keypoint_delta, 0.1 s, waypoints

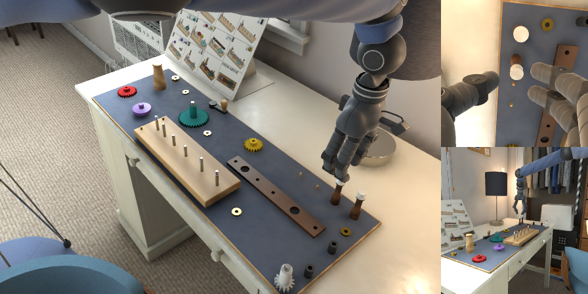R 269 565 583, 0 100 0, -76 0 -65, 35, tips 0 -30 177, 15 28 178, -15 28 178. Base. Camera 701, -1 66 75, 100 1 0

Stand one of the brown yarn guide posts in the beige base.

R500504502503500503497500497t500500500i500500500m500500500 B500500500
